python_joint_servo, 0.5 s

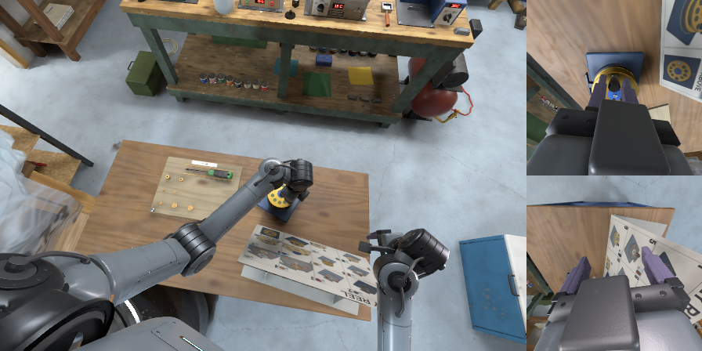R joints 1 16 -19 113 40 -114 40, 401 -245 199, 0 0 -100, -86 -51 0, 94. L joints 17 -7 -14 73 -48 -92 -41, 475 53 105, 0 0 -100, -97 26 0, 28. Torso joints 654. Base. Camera 210 27 912, 33 18 -93, 47 -88 0
right.servo_j([0.017, 0.271, -0.323, 1.965, 0.704, -1.985, 0.699])
right.gripper.move(0.094)
left.servo_j([0.299, -0.114, -0.249, 1.276, -0.842, -1.611, -0.721])
left.gripper.move(0.028)
torso.move(0.654)
base.move(0.000, 0.000, 0.000)

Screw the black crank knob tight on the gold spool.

left.servo_j([0.238, -0.107, -0.330, 1.362, -0.357, -1.621, -0.119])
